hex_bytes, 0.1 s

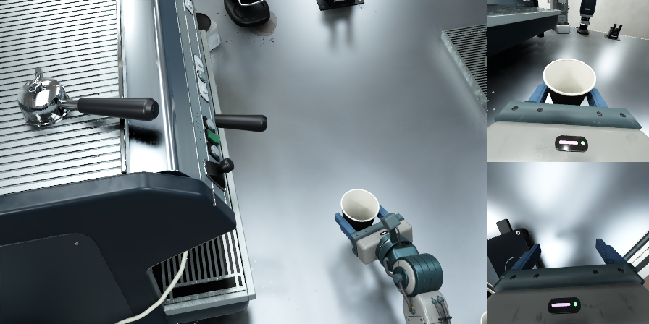R 751 1043 727, -26 96 8, 65 11 76, 110. L 160 1007 667, -40 30 87, 91 0 42, 66. Camera 1106, -6 77 63, 100 8 0

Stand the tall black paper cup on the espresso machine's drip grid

8008008008008008000008DF73282384A7F97E468B
